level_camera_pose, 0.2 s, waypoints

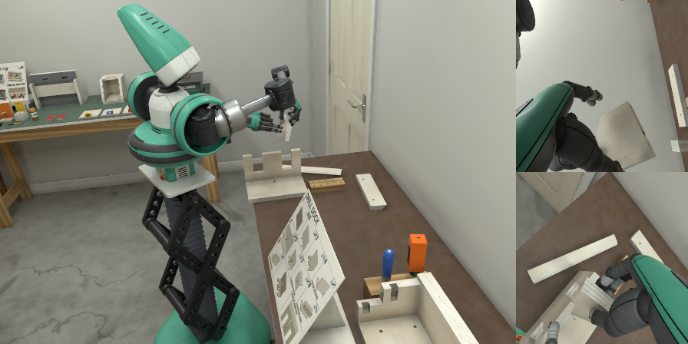R 65 692 1712, -40 90 -14, 89 42 19, 14, tips 15 31 124, 24 60 125, 6 61 125, -10 43 56, -22 42 51. L 14 705 1671, 89 40 20, -35 36 86, 96, tips 15 13 123, 23 -106 124, 7 -106 126, -10 -40 66, -22 -39 60. Base. Camera 971, -4 48 88, 100 8 0
R516673678460590486589542519014t500500500i500500500m500500500r500500500l500500500 L504676668589540520465536586096t500500500i500500500m500500500r500500500l500500500 B500500500

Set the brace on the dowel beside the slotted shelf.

R516673678460590486589542519000t502513496i499493498m499494497 L500675667m500501500
